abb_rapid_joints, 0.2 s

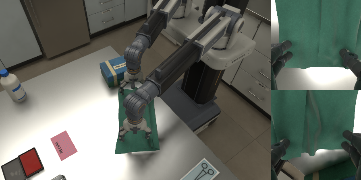R joints -30 89 161 0 -89 63, 556 120 912, 0 0 -100, 84 -55 0, 97, tips 0 -58 146, 12 57 147, -12 57 147. L joints 15 89 248 0 -89 -47, 697 338 912, 0 -1 -100, -84 54 0, 88, tips 0 53 146, 12 -52 147, -12 -52 147. Torso joints 655. Camera 963 734 1810, -36 -53 -77, -82 57 0
T_ROB_R: MoveAbsJ [-29.8,89.3,160.9,-0.1,-89.0,63.0], vmax, fine, tool0;
T_ROB_R: g_MoveTo 97.2;
T_ROB_R: Set_thumb [0.0,-57.6,145.8];
T_ROB_R: Set_index [11.5,56.9,147.1];
T_ROB_R: Set_middle [-11.5,56.6,147.0];
T_ROB_L: MoveAbsJ [14.6,89.4,247.7,0.3,-89.4,-47.4], vmax, fine, tool0;
T_ROB_L: g_MoveTo 88.3;
T_ROB_L: Set_thumb [0.0,53.1,145.6];
T_ROB_L: Set_index [11.5,-52.0,147.1];
T_ROB_L: Set_middle [-11.5,-52.4,147.0];
Set_torso [655.0];

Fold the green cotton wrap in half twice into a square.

T_ROB_R: MoveAbsJ [-29.4,89.7,161.0,-0.1,-89.5,62.6], vmax, fine, tool0;
T_ROB_R: g_MoveTo 87.4;
T_ROB_R: Set_thumb [0.0,-50.7,145.8];
T_ROB_R: Set_index [11.5,51.8,147.0];
T_ROB_R: Set_middle [-11.5,50.5,147.0];
T_ROB_L: MoveAbsJ [14.3,89.6,251.4,0.3,-89.7,-47.1], vmax, fine, tool0;
T_ROB_L: g_MoveTo 81.1;
T_ROB_L: Set_thumb [0.0,47.9,145.6];
T_ROB_L: Set_index [11.5,-49.2,147.1];
T_ROB_L: Set_middle [-11.5,-49.7,147.0];
